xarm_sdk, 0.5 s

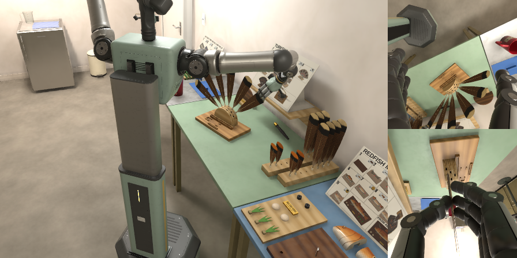R 452 -503 318, 22 52 -82, -86 50 9, 0, tips 0 -9 144, 23 7 147, 0 7 146, -23 7 147. L 479 199 564, 0 0 -100, 99 16 0, 126, tips 0 76 145, 23 -74 147, 0 -74 147, -23 -74 147. Base. Camera -1193 -636 1120, 80 26 -54, 32 -95 1
right.set_servo_cartesian([451.9, -503.4, 318.4, 173.7, 34.1, -123.9])
right.set_gripper_position(0)
right.move_thumb(0.0, -8.5, 144.5)
right.move_index(23.0, 6.8, 146.6)
right.move_middle(0.0, 7.3, 145.8)
right.move_ring(-23.0, 6.9, 146.6)
left.set_servo_cartesian([478.7, 198.8, 563.5, -179.7, 0.1, 99.1])
left.set_gripper_position(850)
left.move_thumb(0.0, 75.8, 144.9)
left.move_index(23.0, -74.1, 146.5)
left.move_middle(0.0, -74.1, 146.5)
left.move_ring(-23.0, -74.1, 146.5)
base.move(0.0, 0.0, 0.0)

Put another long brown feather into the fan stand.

right.set_servo_cartesian([455.6, -496.4, 311.0, 173.7, 34.1, -124.0])
right.move_thumb(0.0, -0.9, 141.1)
right.move_index(23.0, 2.0, 144.8)
right.move_middle(0.0, 4.8, 144.4)
right.move_ring(-23.0, 2.1, 144.8)
left.set_servo_cartesian([478.9, 198.9, 563.5, -179.7, 0.2, 99.1])
base.move(0.2, 0.0, 0.0)
